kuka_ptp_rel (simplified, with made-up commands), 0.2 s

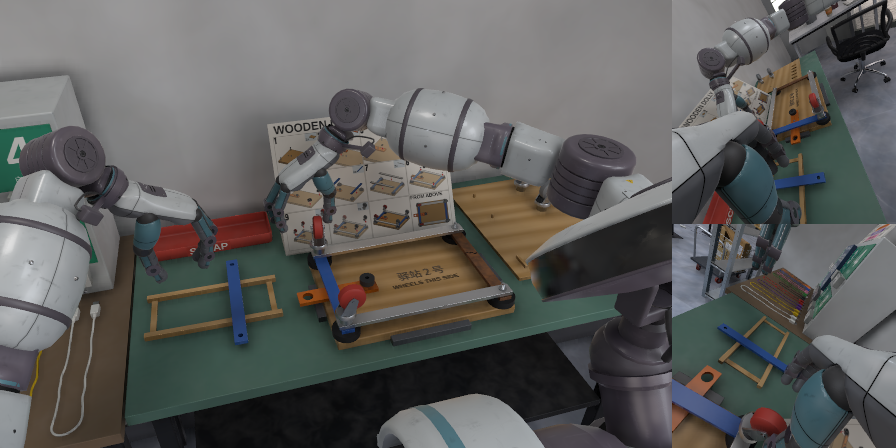R joints 129 10 -86 62 114 -66 -42, 851 186 128, 0 0 -100, 0 100 0, 75, tips 21 10 153, 30 106 154, 5 106 154. L joints 93 70 -29 99 110 -94 -40, 658 432 211, 0 0 -100, -34 94 0, 50, tips 21 -23 153, 30 -93 155, 6 -93 154. Torso joints 280. Base. Camera -89 341 771, 80 -19 -57, -25 -97 -3

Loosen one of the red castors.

R: PTP_REL {A1 -0.14, A2 -1.78, A3 0.34, A4 -2.73, A5 -0.05, A6 -0.52, A7 -0.90}
R: GRIP(76.1)
L: GRIP(49.9)
